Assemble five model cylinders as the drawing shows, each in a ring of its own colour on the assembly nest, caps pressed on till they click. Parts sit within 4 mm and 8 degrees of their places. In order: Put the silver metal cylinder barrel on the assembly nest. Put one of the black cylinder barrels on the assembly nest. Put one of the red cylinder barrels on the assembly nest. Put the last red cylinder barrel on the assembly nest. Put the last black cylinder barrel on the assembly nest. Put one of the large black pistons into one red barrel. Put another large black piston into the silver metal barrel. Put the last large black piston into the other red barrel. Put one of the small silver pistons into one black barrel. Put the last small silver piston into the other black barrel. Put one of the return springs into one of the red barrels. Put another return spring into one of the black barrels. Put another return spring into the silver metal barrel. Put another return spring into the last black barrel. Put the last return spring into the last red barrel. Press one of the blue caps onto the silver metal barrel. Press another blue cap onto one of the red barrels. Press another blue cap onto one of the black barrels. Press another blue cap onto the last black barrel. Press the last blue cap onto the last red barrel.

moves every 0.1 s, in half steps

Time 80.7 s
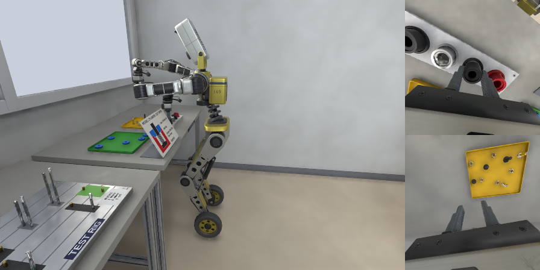C520 R386560646500600500496500400040e443512689 L444602606500600500513500401038e421540539

L500506500
hold
L497504499
L497504499
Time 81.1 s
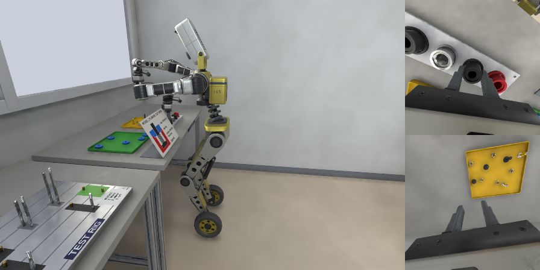C520 R386560646500600500496500400040e443512689 L444603606500600500513500401038e421541539

L497504499
hold
L497502499
L497504499
hold
L500500500500500500500
L498500501
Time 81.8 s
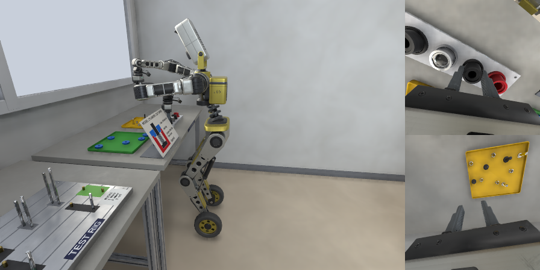C520 R386560646500600500496500400040e443512689 L444604606500600500513500401038e421541539

hold
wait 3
L497500499501500502518
hold
hold
